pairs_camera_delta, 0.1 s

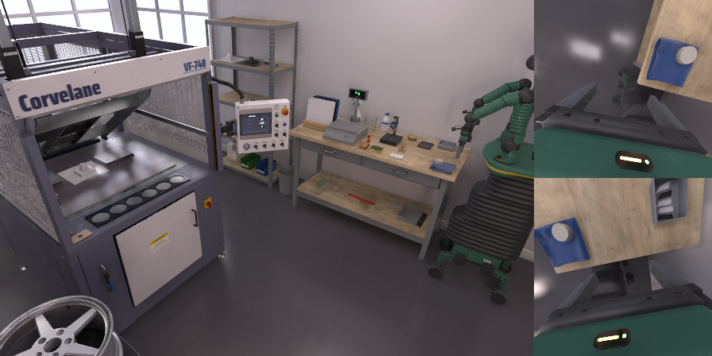R 1579 -331 2689, -1 87 50, 58 -40 70, 110. L 1346 -171 2406, -1 87 50, 58 -40 71, 110. Base. Camera 1276, 0 -87 -50

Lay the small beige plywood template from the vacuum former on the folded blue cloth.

R: position x=-2 y=+1 z=-3 rotation rx=+0.2 ry=+0.1 rz=-0.1 | L: position x=-2 y=+2 z=-2 rotation rx=+0.1 ry=+0.1 rz=-0.1 | base forward=+2 left=+46 turn_left=+0.0
